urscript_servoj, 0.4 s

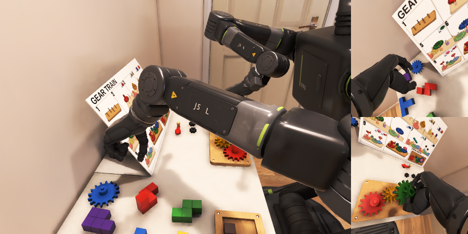R joints 115 6 -99 129 77 -106 148, 344 -6 861, 1 1 -100, 89 -45 1, 16, tips 16 25 107, 17 67 108, 6 45 62, -10 43 56, -22 42 51. L joints 107 52 -92 92 74 -63 37, 620 260 902, 0 0 -100, -99 14 0, 34, tips 15 -22 124, 24 -72 125, 7 -72 125, -10 -40 66, -22 -39 59. Torso joints 180. Base. Camera 460 637 1235, 10 -86 -50, -99 -9 -4
servoj([2.0006, 0.0996, -1.7318, 2.2573, 1.3395, -1.8559, 2.5877]) # right
rq_move(212) # right
set_thumb([0.016, 0.025, 0.107]) # right
set_index([0.017, 0.067, 0.108]) # right
set_middle([0.006, 0.045, 0.062]) # right
set_ring([-0.010, 0.043, 0.056]) # right
set_little([-0.022, 0.042, 0.051]) # right
servoj([1.8671, 0.9034, -1.6098, 1.6044, 1.2856, -1.0930, 0.6429]) # left
rq_move(164) # left
set_thumb([0.015, -0.022, 0.124]) # left
set_index([0.024, -0.072, 0.125]) # left
set_middle([0.007, -0.072, 0.125]) # left
set_ring([-0.010, -0.040, 0.066]) # left
set_little([-0.022, -0.039, 0.059]) # left
set_torso([0.180])
set_base([0.000, 0.000, 0.0000])

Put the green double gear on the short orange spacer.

servoj([2.0340, 0.0744, -1.8688, 2.3272, 1.3753, -1.7794, 2.7907]) # right
rq_move(251) # right
set_thumb([0.018, 0.034, 0.103]) # right
set_index([0.019, 0.056, 0.103]) # right
set_little([-0.021, 0.041, 0.052]) # right
servoj([1.8689, 0.9033, -1.6088, 1.6042, 1.2862, -1.0947, 0.6423]) # left
rq_move(165) # left
set_index([0.024, -0.071, 0.125]) # left
set_ring([-0.010, -0.040, 0.065]) # left
set_little([-0.021, -0.039, 0.059]) # left
set_base([0.000, 0.000, 0.0001])
